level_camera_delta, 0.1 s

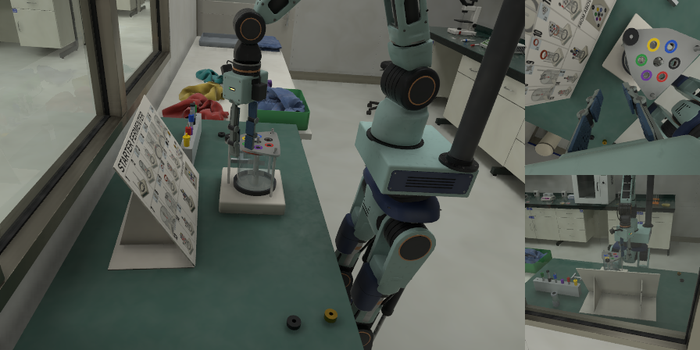R -19 421 876, 0 100 0, 60 0 80, 46. Base. Camera 642, 4 50 87, 100 -8 0

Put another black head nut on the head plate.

R515515459500481500500
